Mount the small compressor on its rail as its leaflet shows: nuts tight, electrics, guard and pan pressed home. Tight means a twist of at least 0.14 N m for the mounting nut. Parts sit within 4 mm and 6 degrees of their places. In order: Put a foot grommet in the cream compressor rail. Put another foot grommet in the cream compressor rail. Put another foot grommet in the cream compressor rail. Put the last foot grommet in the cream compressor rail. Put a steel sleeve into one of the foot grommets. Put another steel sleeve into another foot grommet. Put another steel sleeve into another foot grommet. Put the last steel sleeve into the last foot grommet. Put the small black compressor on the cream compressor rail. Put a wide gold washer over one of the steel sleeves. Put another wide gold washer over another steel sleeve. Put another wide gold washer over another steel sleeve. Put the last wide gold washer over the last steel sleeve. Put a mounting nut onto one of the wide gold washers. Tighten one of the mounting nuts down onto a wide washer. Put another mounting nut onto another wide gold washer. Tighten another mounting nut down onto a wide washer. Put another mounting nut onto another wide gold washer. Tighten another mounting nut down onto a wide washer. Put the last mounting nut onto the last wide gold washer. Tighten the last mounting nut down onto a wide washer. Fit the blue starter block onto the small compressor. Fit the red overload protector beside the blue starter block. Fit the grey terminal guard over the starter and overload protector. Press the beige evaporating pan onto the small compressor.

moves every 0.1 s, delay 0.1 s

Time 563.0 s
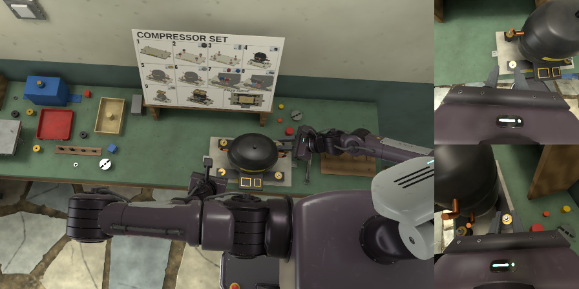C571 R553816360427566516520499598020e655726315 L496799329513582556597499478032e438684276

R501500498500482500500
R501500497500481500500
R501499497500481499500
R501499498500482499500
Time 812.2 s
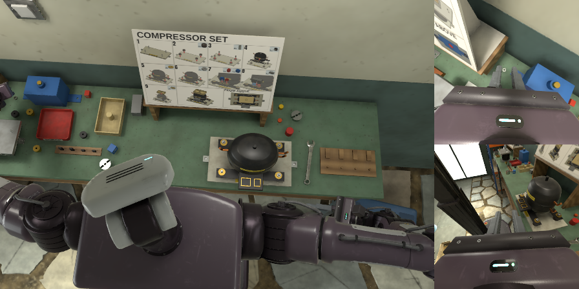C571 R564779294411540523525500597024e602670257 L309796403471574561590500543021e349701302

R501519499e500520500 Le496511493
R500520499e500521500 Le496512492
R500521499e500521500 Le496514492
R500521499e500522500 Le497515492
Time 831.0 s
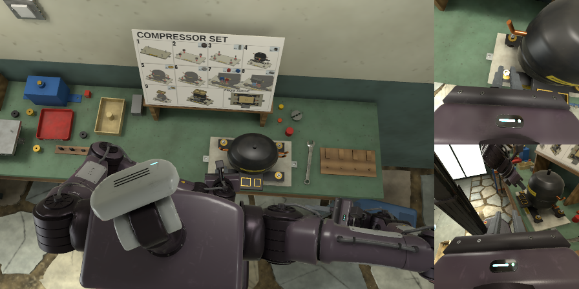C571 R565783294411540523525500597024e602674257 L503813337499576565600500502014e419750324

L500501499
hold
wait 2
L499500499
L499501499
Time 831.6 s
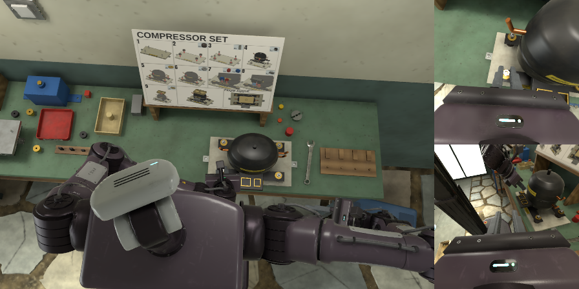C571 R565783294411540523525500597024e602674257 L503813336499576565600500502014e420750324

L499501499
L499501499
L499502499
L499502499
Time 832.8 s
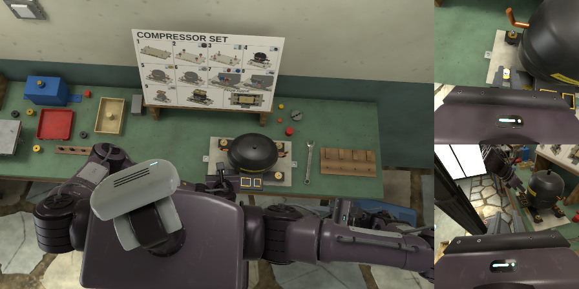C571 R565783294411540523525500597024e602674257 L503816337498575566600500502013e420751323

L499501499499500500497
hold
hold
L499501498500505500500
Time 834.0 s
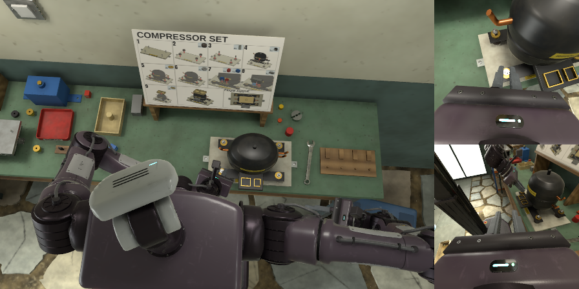C571 R565783294411540523525500597024e602674257 L504816336529576558589500455013e407743330

L500500499500518500500e485489505
L500500499500519500500e486489506
L500500499500519500500e487488506
L500500499500518500500
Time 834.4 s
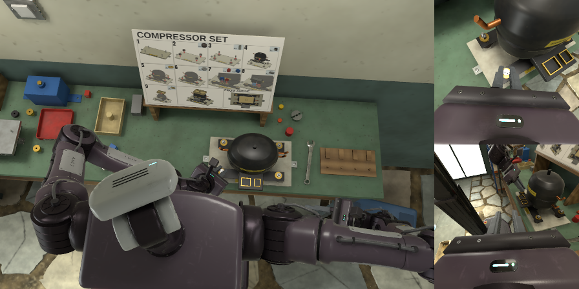C571 R565783294411540523525500597024e602674257 L504816336543576549575500434012e402739332

L500500498500518500500
L500500498501518500500
L500500498501518500500
L500500498500518500500
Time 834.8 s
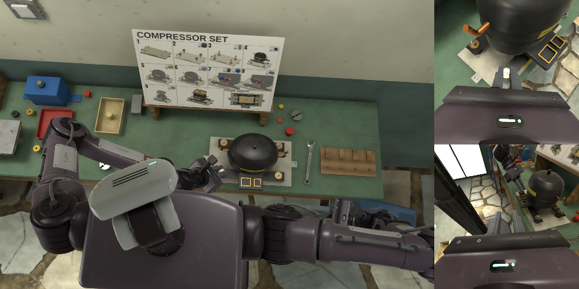C571 R565783294411540523525500597024e602674257 L504816336556576533551500414012e397731336

L500500498500518500500
L500500498500518500500
L500500498500518500500
L500500498500518500500
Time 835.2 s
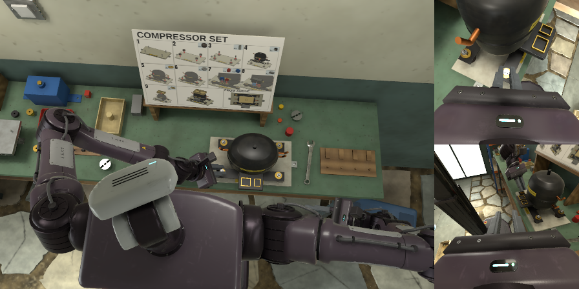C571 R565783294411540523525500597024e602674257 L504816335564576515524499403012e396724339

L500500498500518500500
L500500498500518500500
L500500498501517500500
L500500498501515500500
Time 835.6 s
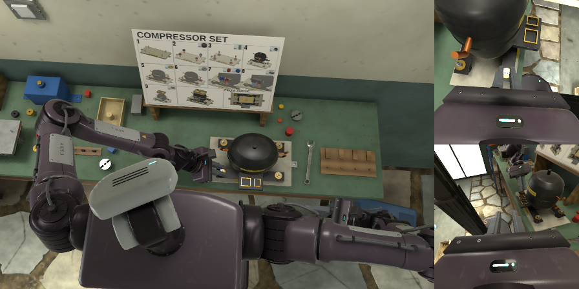C571 R565783294411540523525500597024e602674257 L505816335565576497496499400012e398719342

L500500498500512500500
L499500499500506500500
hold
hold
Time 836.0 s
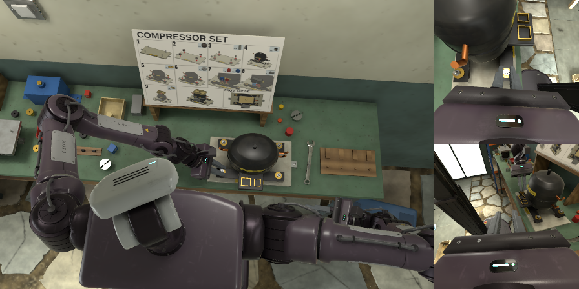C571 R565783294411540523525500597024e602674257 L505816335565576490485499401012e399717343

L500500499500500500509
hold
hold
hold
L499499500501497500500
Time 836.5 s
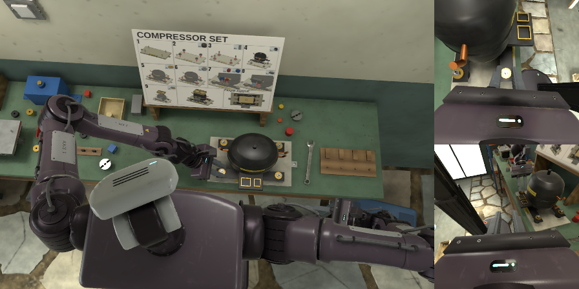C571 R565783294411540523525500597024e602674257 L505817335564576490485499401021e400717343

L499499500501492500500
L499499500500487500500
L499498500500484499500
L499499501500482500500
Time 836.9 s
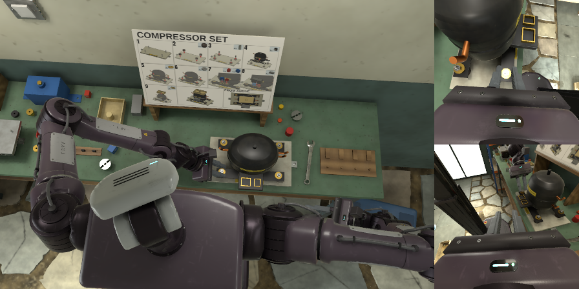C571 R565783294411540523525500597024e602674257 L505816335565576499500499400021e398719342

L499499500500481500500
L499499500501481500500
L499500501501481500500
L499500501500482500500e503512495
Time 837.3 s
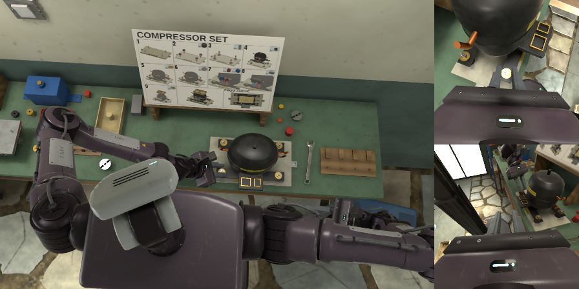C571 R565783294411540523525500597024e602674257 L505816336562576521532500405021e395727338

L499499500500482500500e505512495
L499499500501482500500
L499500500501481500500
L498500500500481500500
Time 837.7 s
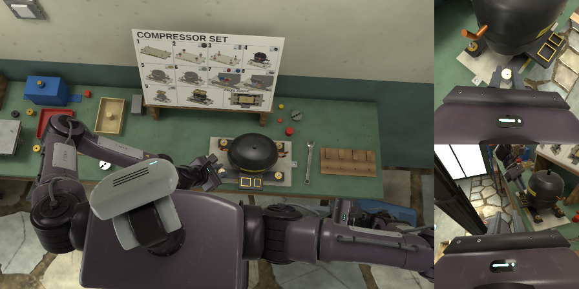C571 R565783294411540523525500597024e602674257 L504816336555576535554500416021e397731336

L498499500500482500500
L499499500501482500500
L499499500501482500500
L498499500500481500500
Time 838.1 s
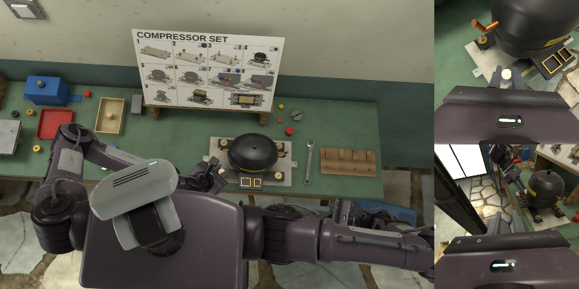C571 R565783294411540523525500597024e602674257 L504816337541576551578500438021e402739332

L498500500500481500500
L498500499501482500500
L498499499501482500500
L498499499500482500500
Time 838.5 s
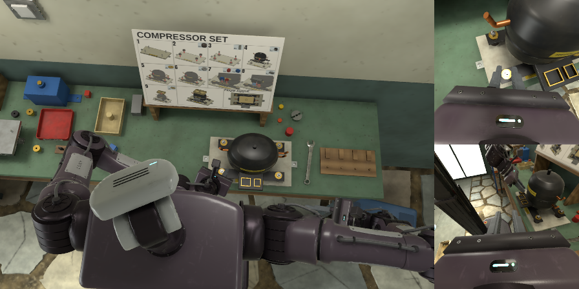C571 R565783294411540523525500597024e602674257 L504816337524576561593500463021e409744329

L498500499500481500500
L498499500501481500500
L498499500501482500500
L498500499500482500500
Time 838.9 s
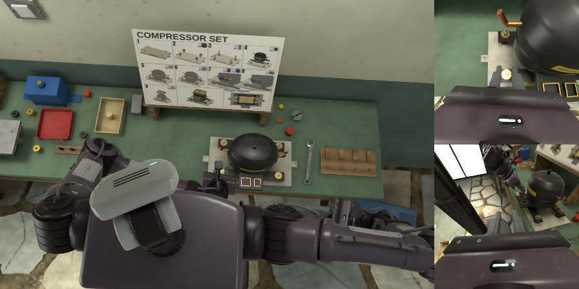C571 R565783294411540523525500597024e602674257 L503816337506576565600500491021e417749325

L498499499500482500500
L498499499500483500500
L498500499500485500500
L498500499501490500500
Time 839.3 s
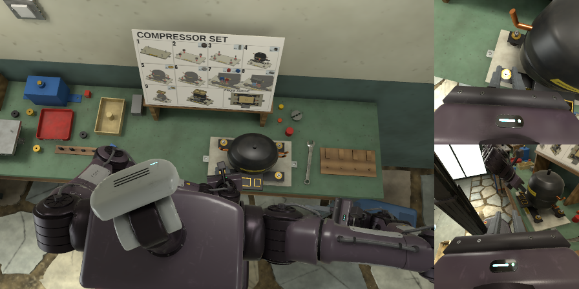C571 R565783294411540523525500597024e602674257 L503816337490576565599500514021e423752321

L499499499
hold
hold
L499499499500500500479
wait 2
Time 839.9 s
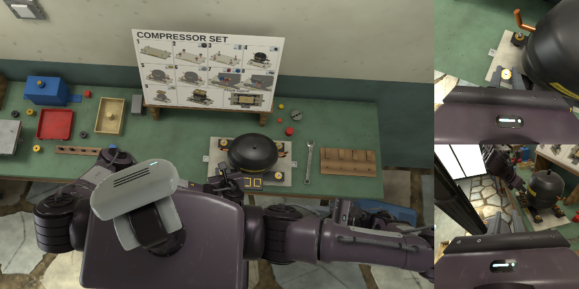C571 R565783294411540523525500597024e602674257 L503816337486575564598500520021e425753320

hold
hold
hold
L499500499500503500500
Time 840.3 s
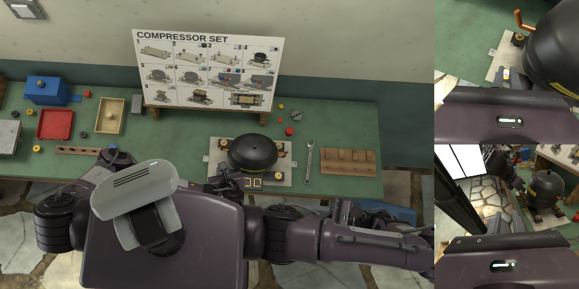C571 R565783294411540523525500597024e602674257 L503816337486575564598500520012e425753320

L500500499500508500500
L500500499500513500500
L500500499500516500500
L500501499500518500500
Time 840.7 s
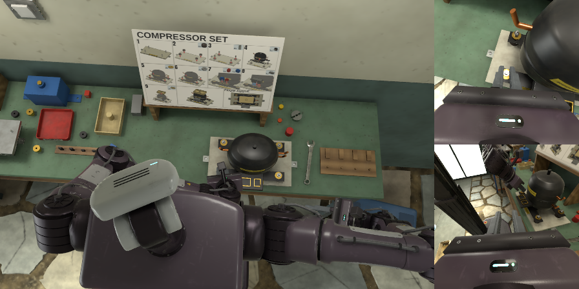C571 R565783294411540523525500597024e602674257 L503816337496575566600500506012e420750323

L500501499500519500500
L500501499500519500500
L500501499500518500500
L500501499500518500500e483493505
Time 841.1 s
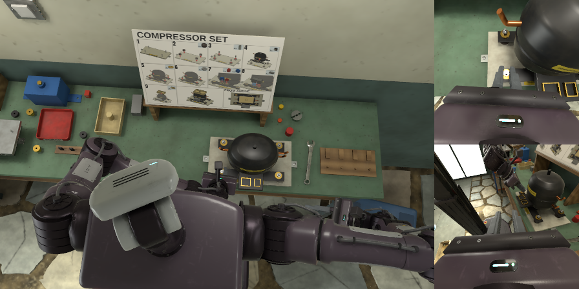C571 R565783294411540523525500597024e602674257 L503816337513575564598500480012e415747327

L500501498500518500500e482493504
L500501498500518500500e483491505
L500501498499519500500e483490506
L500501498499519500500e484489506
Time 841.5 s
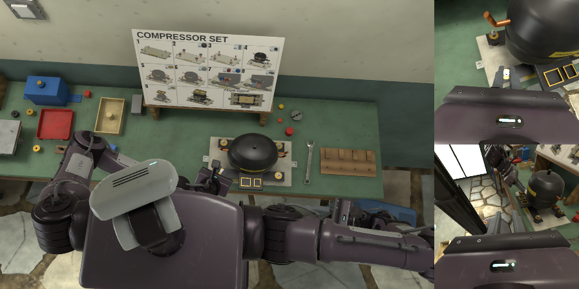C571 R565783294411540523525500597024e602674257 L504816337533575557587500451012e405741331

L500501498500518500500e486489506
L500501498500518500500
L500501498500519501500
L500501498500519500500
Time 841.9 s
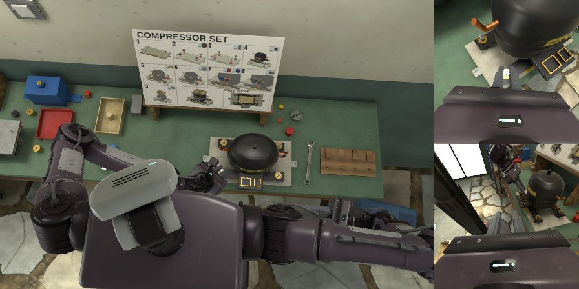C571 R565783294411540523525500597024e602674257 L504816336548575545569500428012e399735334

L500500498500518500500
L500500498500518501500
L500500498500518500500
L500500498500518500500
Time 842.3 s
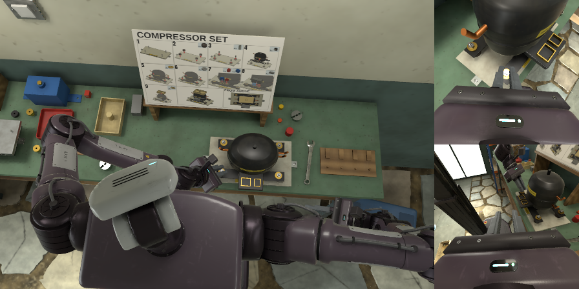C571 R565783294411540523525500597024e602674257 L505816336558576530545500411012e396729337

L500500498500518500500
L500500498500518500500
L499500498500519500500
L499500498500519500500
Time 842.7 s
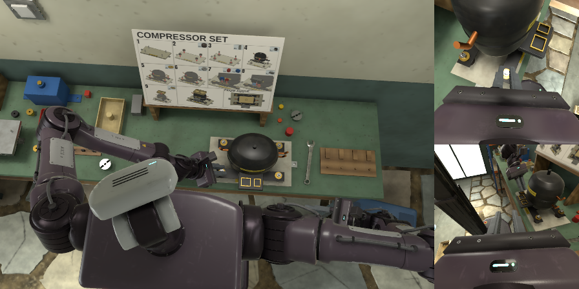C571 R565783294411540523525500597024e602674257 L505816335564576514522499402012e396724339

L499500498500518500500
L499500498500516500500
L499500498500514500500
L499500499500509500500
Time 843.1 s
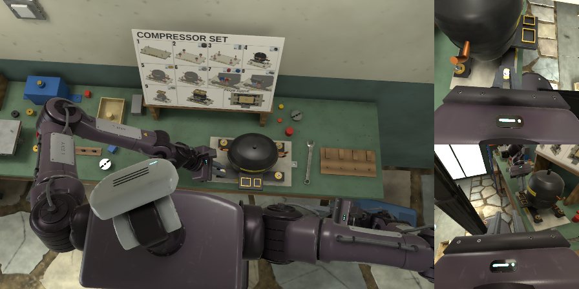C571 R565783294411540523525500597024e602674257 L505816335565575494491499400012e399718343

L499500499
hold
L499500499500500500500
hold
L499500499500500500515
L499500499500500500509
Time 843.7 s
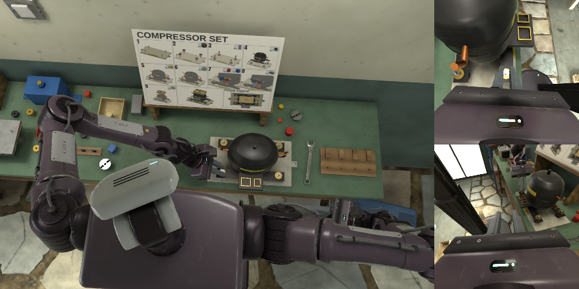C571 R565783294411540523525500597024e602674257 L505816335565575490486499401012e399718343

hold
hold
L500499500501497500500
L500499500501492500500
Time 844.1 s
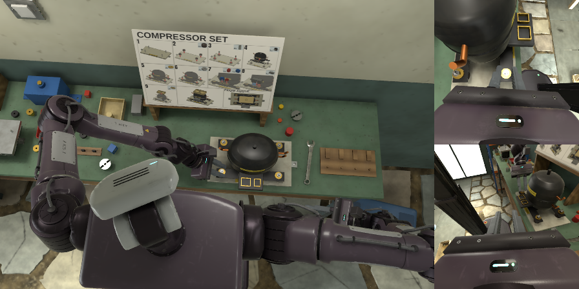C571 R565783294411540523525500597024e602674257 L505817335565576490486499401021e399718343

L499499500500488500500
L499499500500484500500
L499499501500482500500
L499499500500481500500
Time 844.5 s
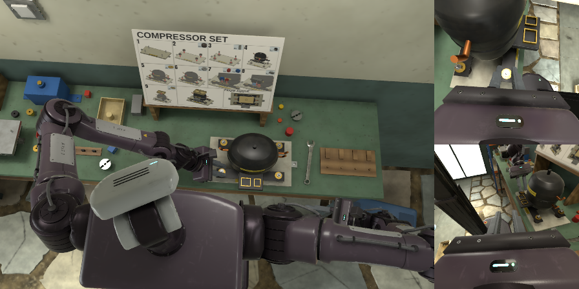C571 R565783294411540523525500597024e602674257 L505817335565576502503500400021e397721341

L499500500500481500500
L499500500501482500500
L499499500501482500500
L499499500500481500500e505512495
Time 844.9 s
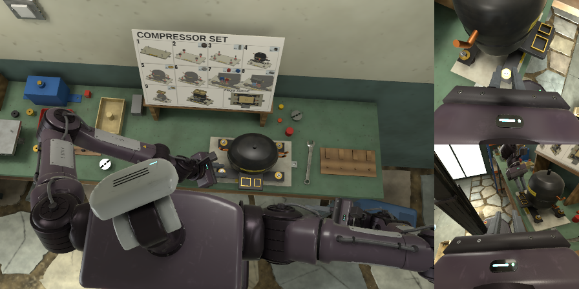C571 R565783294411540523525500597024e602674257 L505817336561576523535500406021e396728337

L499500500500481500500
L498500500501482500500
L498499500501482500500
L498499500500482500500
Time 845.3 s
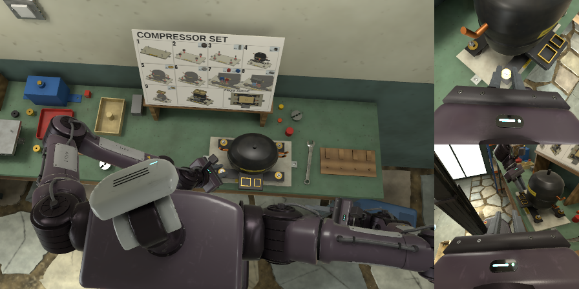C571 R565783294411540523525500597024e602674257 L505817336552576539560500420021e399734334

L498500500500481500500
L499500500501481500500
L499499500501482500500
L498499500501482500500
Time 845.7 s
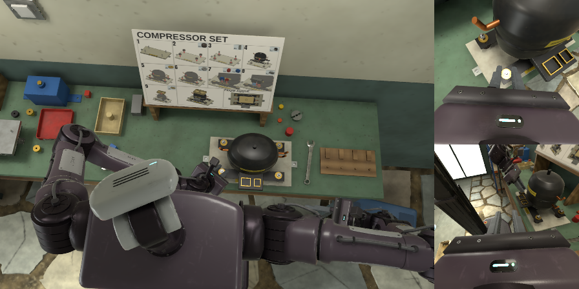C571 R565783294411540523525500597024e602674257 L504817337538576553581500441021e404741331

L498500499500481500500
L498500500500481500500
L498499500501482500500
L498499499501482500500
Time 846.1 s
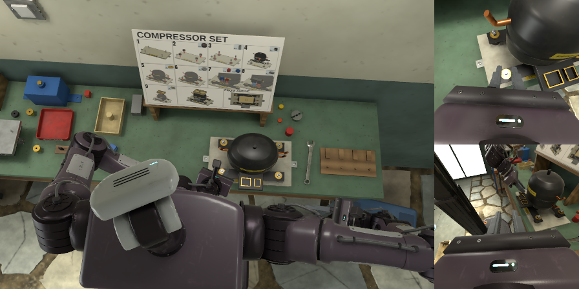C571 R565783294411540523525500597024e602674257 L504817337524576560593500463021e409745328

L498499499500482500500
L498499499500482500500
L498500499500481500500
L498499499501481500500
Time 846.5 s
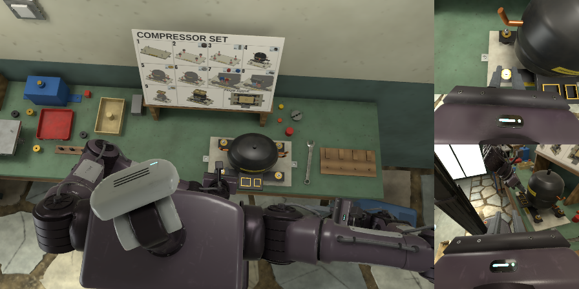C571 R565783294411540523525500597024e602674257 L503817337504576565600500494021e419750323

L498499499501483500500
L498499499500486500500
L498499499500491500500
L498500499500496500500
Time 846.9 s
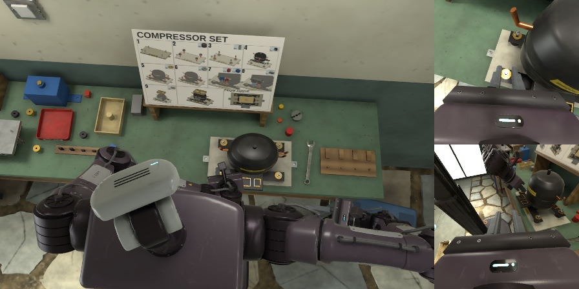C571 R565783294411540523525500597024e602674257 L503817337488576564598501518021e425753320

hold
hold
L499499499500500500479
hold
hold
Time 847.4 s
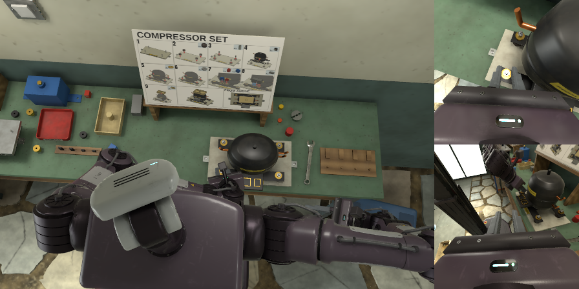C571 R565783294411540523525500597024e602674257 L503817337486576564598501521021e425753320

hold
hold
hold
L500499499500503500500
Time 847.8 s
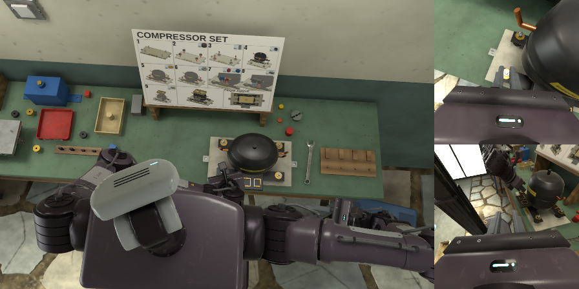C571 R565783294411540523525500597024e602674257 L503817337486576564598500521012e425753320

L500500499500508500500
L500500499500513500500
L500500499500517500500
L501500499500518500500
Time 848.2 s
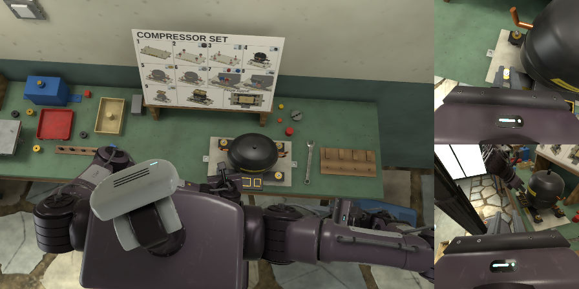C571 R565783294411540523525500597024e602674257 L503817337496576565600501506012e420751323

L501500499500518500500
L501500499500519500500
L501500499500518500500
L501500499500518500500e484491507
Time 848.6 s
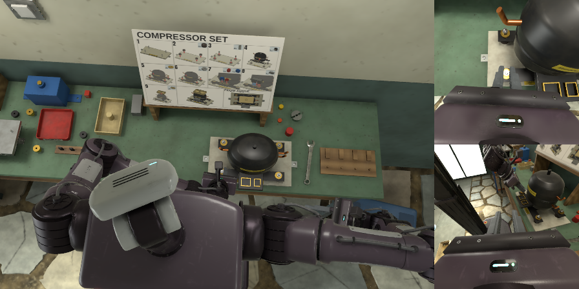C571 R565783294411540523525500597024e602674257 L504817337515576564597500477012e413746327

L501500499500518500500e483491506
L501500499500519499500e483491506
L501500499500519499500
L501500499500518500500
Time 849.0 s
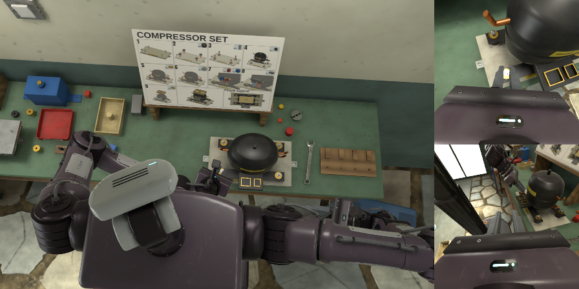C571 R565783294411540523525500597024e602674257 L504817337533576557587500450012e405742331

L500500499500518500500
L500500499500518500500
L500500499500518500500
L500500499500518500500
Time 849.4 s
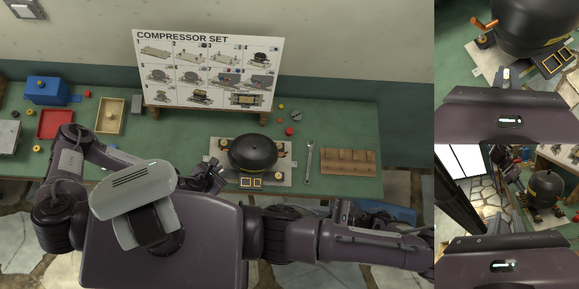C571 R565783294411540523525500597024e602674257 L504817336547576545569500428012e399735334

L500500499500518500500
L500500499500518500500
L500500498500518500500
L500500498500518500500
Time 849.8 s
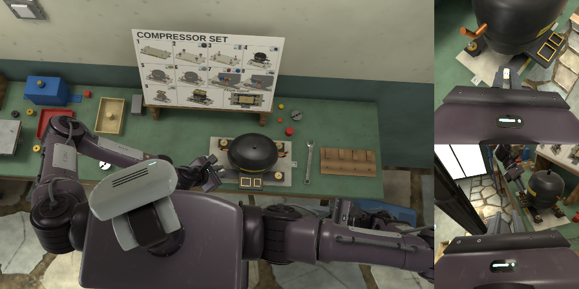C571 R565783294411540523525500597024e602674257 L505817336558576529545500411012e396729337

L500500498500518500500
L500500498500518500500
L500500498500518500500
L500500498500518500500
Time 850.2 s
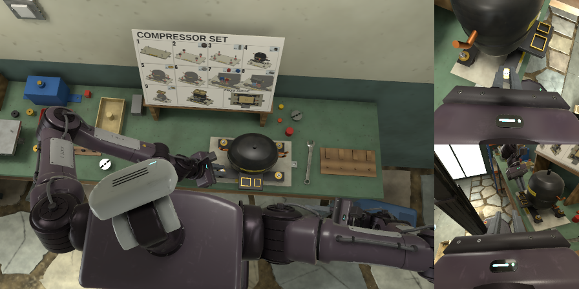C571 R565783294411540523525500597024e602674257 L505817335564576512518500402012e396723340

L500500498500518500500
L500500498500517500500
L500500498500514500500
L500500499500509500500
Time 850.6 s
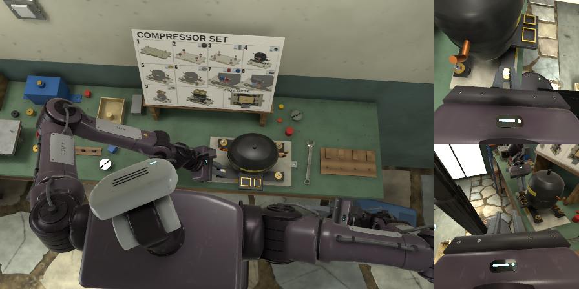C571 R565783294411540523525500597024e602674257 L505817335565576494491499400012e399718343

hold
hold
L500500499500500500514
L500500499500500500509
hold
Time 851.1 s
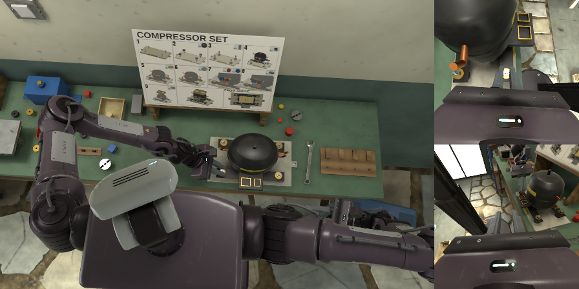C571 R565783294411540523525500597024e602674257 L505817335565576490485499401012e400718343

hold
hold
hold
hold
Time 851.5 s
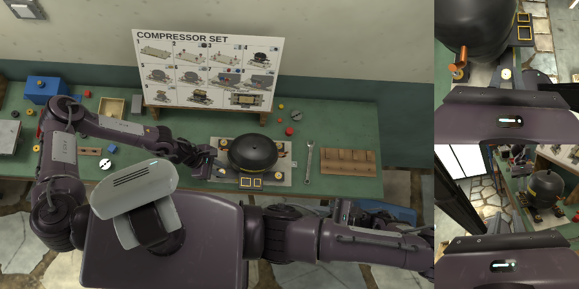C571 R565783294411540523525500597024e602674257 L505817335564576490485499401021e400718343

L498499500500495500500
L499499500500489500500
L499499500501485500500
L499499500501483499500
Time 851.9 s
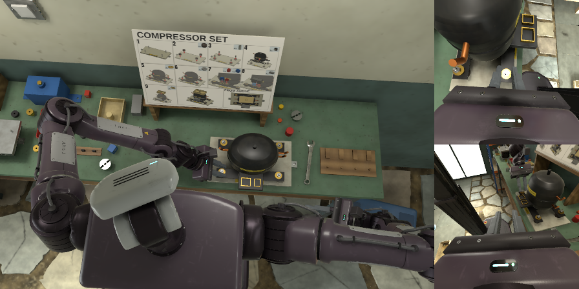C571 R565783294411540523525500597024e602674257 L505817335565576497496499400021e399719342

L499500500500482499500
L499499501500481500500
L499499501500481500500
L499500500500481500500
